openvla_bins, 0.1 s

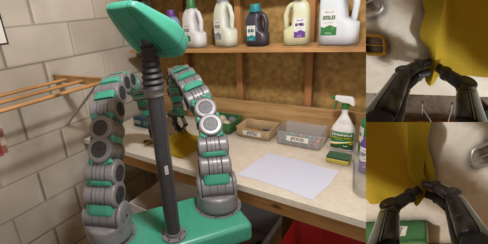R -19 47 1804, 10 94 34, -78 -14 61, 0, tips 0 -18 143, 12 -2 142, -12 -1 142. L -131 108 1671, 22 85 48, 78 13 -61, 3, tips 0 23 144, 12 3 145, -12 3 143. Camera 701, -10 -94 -34

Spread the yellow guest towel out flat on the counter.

133 122 122 128 128 128 0 128 128 128 128 128 128 128 128 128 132 122 122 128 128 128 0 128 128 128 128 128 128 128 128 128
